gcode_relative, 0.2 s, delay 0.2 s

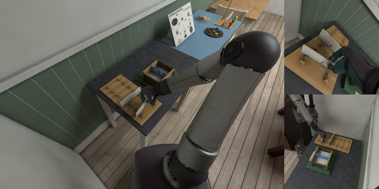R 453 108 54, 0 0 -100, 58 82 0, 1, tips 15 38 125, 24 54 126, 6 54 125, -10 40 65, -21 39 59. Camera 15 151 731, 58 -2 -81, -4 -100 0

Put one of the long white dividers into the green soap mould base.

G91 G1 X0.2 Y0.7 Z15.7 A0.0 B0.0 C0.0 S0.0
M100 (index) -0.1 -0.9 0.8
M100 (middle) 0.3 -1.2 -0.2
M100 (ring) 0.0 0.0 -2.4
M100 (little) 0.1 1.0 -0.8
